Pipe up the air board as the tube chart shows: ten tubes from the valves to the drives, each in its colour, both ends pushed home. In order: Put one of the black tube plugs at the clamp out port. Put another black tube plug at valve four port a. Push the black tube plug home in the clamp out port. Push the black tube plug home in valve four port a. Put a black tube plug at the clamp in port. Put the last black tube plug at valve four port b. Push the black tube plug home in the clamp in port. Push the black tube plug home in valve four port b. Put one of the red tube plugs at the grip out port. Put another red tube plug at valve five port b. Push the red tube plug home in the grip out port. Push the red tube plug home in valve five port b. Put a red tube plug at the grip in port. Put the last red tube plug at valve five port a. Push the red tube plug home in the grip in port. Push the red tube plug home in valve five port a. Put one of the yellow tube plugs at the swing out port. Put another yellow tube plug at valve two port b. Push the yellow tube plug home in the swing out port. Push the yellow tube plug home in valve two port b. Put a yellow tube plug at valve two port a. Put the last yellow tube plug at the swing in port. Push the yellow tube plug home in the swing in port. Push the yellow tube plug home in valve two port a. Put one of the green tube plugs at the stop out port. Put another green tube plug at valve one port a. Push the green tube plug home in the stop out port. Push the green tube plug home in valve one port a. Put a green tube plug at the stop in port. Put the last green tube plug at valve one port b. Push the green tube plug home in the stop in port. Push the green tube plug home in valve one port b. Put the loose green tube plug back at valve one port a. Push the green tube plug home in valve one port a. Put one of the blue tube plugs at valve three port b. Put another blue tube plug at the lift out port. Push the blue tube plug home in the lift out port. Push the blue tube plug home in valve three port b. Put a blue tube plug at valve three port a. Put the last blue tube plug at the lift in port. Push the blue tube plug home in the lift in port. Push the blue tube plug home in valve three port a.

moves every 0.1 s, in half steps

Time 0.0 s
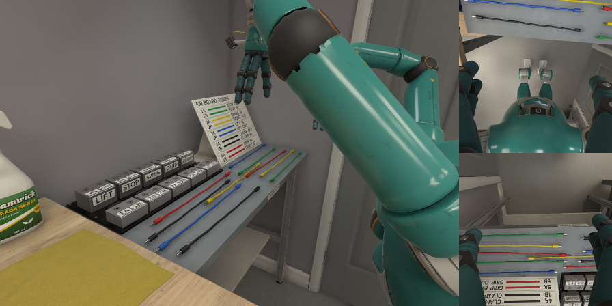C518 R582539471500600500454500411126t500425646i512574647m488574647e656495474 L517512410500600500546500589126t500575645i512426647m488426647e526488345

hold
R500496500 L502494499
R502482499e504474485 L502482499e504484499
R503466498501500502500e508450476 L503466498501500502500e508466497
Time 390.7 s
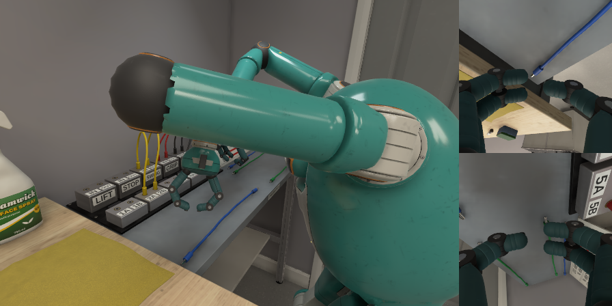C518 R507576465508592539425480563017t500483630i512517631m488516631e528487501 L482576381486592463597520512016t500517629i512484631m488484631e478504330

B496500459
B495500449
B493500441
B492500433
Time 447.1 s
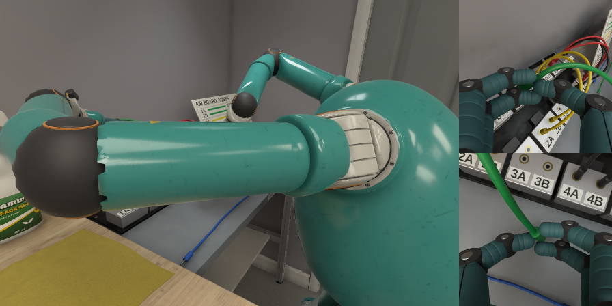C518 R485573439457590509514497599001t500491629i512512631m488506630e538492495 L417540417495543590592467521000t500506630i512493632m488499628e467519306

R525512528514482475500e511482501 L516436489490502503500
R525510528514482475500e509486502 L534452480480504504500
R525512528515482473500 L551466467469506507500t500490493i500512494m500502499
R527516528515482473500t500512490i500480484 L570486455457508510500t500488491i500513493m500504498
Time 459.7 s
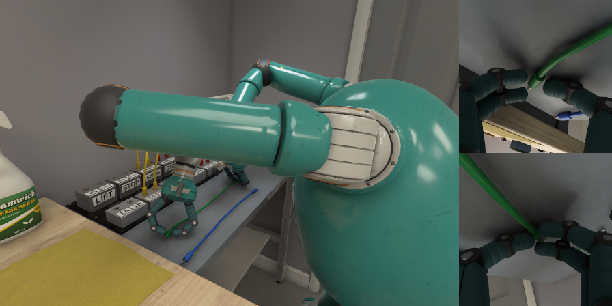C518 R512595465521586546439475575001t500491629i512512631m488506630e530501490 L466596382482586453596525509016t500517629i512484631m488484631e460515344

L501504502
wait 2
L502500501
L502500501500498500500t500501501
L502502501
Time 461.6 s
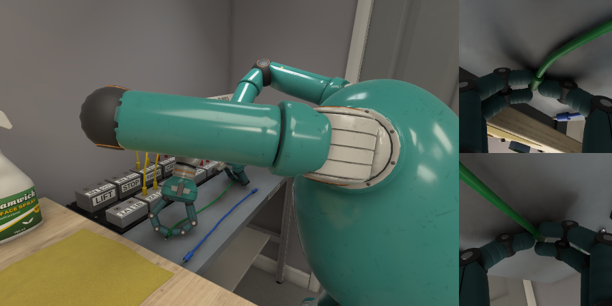C518 R512595465521586546439475575001t500491629i512512631m488506630e530501490 L467596383482586453596525509004t500511629i512489630m488490630e460515344

Lt500485490i500514493
Lm500512494
Lt500484489
hold
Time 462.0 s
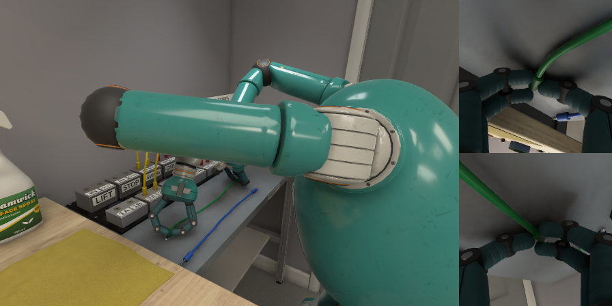C518 R512595465521586546439475575001t500491629i512512631m488506630e530501490 L467596383482586453596525509004t500511629i512490630m488491630e460515345

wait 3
L500502500
L500496500
R498498501 L500488500
R498494501 L501478502500502500500t500486490m500510494
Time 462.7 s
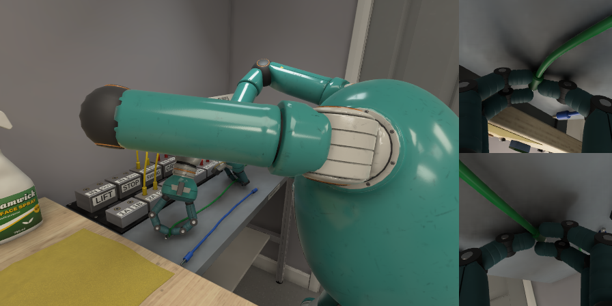C518 R511594465521586546439475575001t500491629i512512631m488506630e530501490 L467595383482586453596525509004t500511630i512490631m488491630e460514344

R499486498e501486496 L501470502500506500500t500489492i500511495m500508496
R499476498e503480495 L501464502500514500500
R499470498 L502464501500518500500e503470497
R499464498 L502468501500520500500
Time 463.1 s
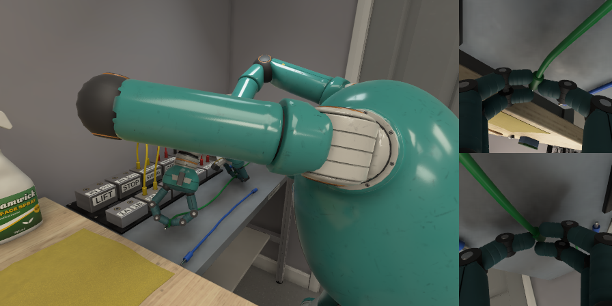C518 R511590464521586546439475575001t500491629i512512631m488506630e531497490 L467588383478587455597525501004t500511630i512490631m488491630e460509343

R499466498 L501478502498518501500
R499472498 L500486500498516501500
R499484498 L500492500500510500500
hold
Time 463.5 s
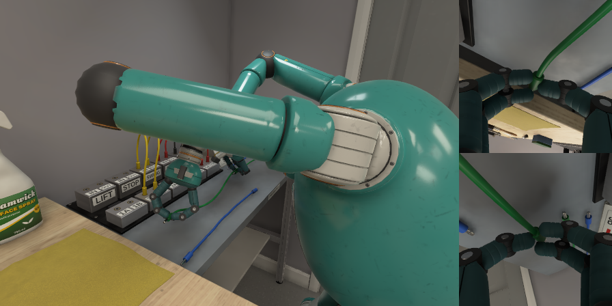C518 R511584464521587546439475575001t500491629i512512631m488506630e532494490 L467585383473586457596525490004t500511630i512490631m488491630e461507343

R500498500
hold
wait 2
R500508500 L499508498500494500500
R500514500 L499518496500488500500
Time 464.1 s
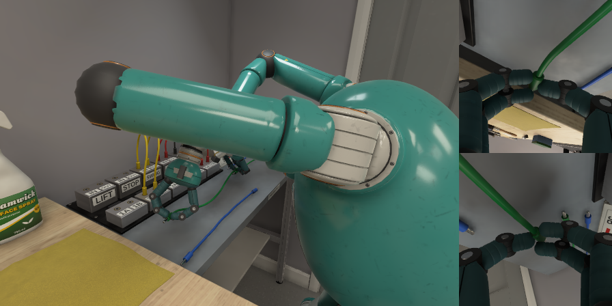C518 R511584464521587546439475575001t500491629i512512631m488506630e532494490 L467585383474586457596525491004t500511630i512490631m488491630e461507343

R501524502 L496532495500480500500
R501530502 L494538495500474500500
R501536502 L496538495500478500500
R501534502 L499532496500486500500
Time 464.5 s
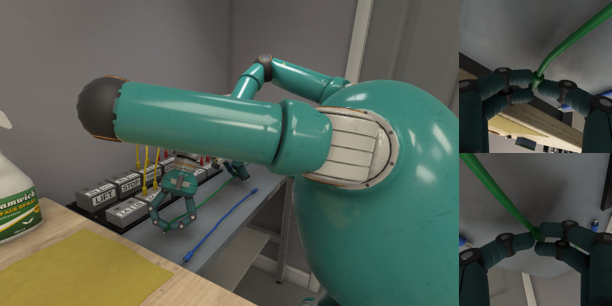C518 R511590464521586546439475575001t500491629i512512631m488506630e531498490 L466592382481586453597525506004t500511630i512490631m488491631e460512343

R502526501 L499522498
R502518501 L500514500t500491494i500508496m500505497
Lt500497498i500503499m500502499
Lt500501500i500499500m500499500
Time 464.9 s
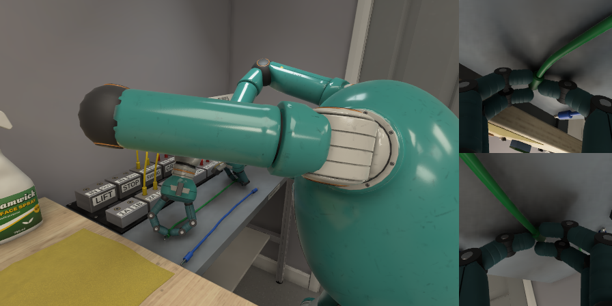C518 R512595465521586546439475575001t500491629i512512631m488506630e530501490 L466596382482586453596525509004t500511630i512490631m488491631e460514344

Lt500502500i500498500m500498500
R500500500 Lt500504500i500496500m500496500
Lt500505500i500495500m500495500
Li500496500m500495500
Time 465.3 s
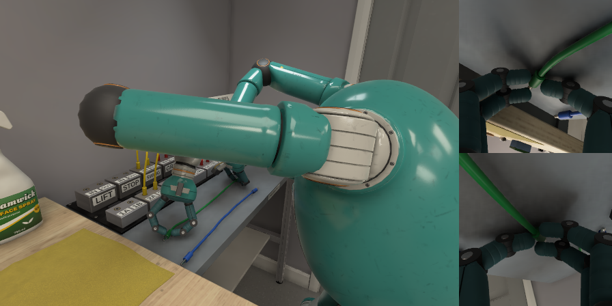C518 R511594465521586546439475575001t500491629i512512631m488506630e530501490 L466596382482586453596525509011t500515630i512486631m488488631e460514344

hold
hold
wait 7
L501500502
Rt500511492 L501502504
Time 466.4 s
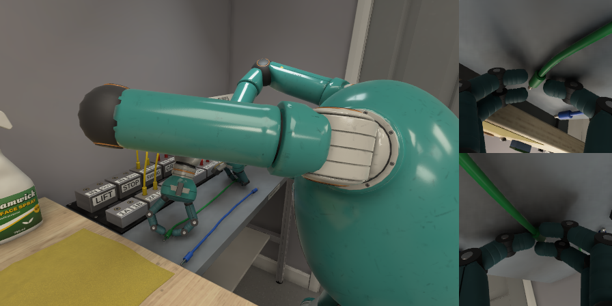C518 R511595465521586546439475575001t500491629i512512631m488506630e530501490 L466596382482586453596525509016t500517630i512484631m488484631e460514344

L502502506
L502502506
hold
L500502500
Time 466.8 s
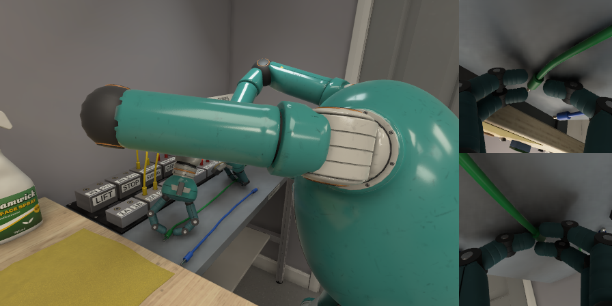C518 R512595465521586546439475575001t500491629i512512631m488506630e530501490 L467596383482586453596525509015t500517629i512484631m488484631e460515345

hold
L500502500
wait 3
L499500498
L499504498
L499506498
Lt500501501
Lt500496501i500505500m500504500
Lt500495501m500505500
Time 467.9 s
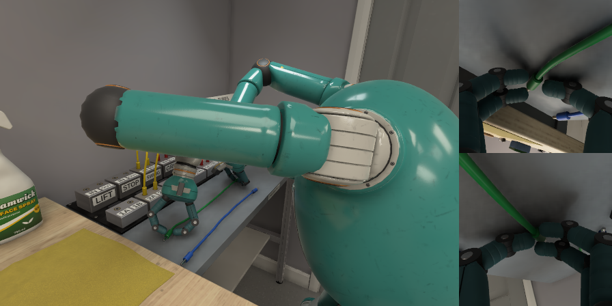C518 R512595465521586546439475575001t500491629i512512631m488506630e530501490 L467596383482586453597524509012t500515629i512486631m488486631e460515345

L498506499i500506500m500505500
Lt500496500i500506499m500499500
Lt500502500i500506500m500499500
Lt500501499i500501499m500501499
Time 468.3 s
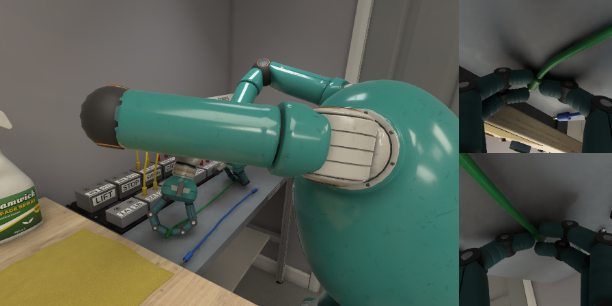C518 R512595465521586546439475575001t500491629i512512631m488506630e530501490 L466596383482586453596525509008t500513630i512490631m488486631e460515345

Lt500498498i500503498m500504499
Lt500496498m500504498
Lm500504499
Lt500496498i500503499m500504498
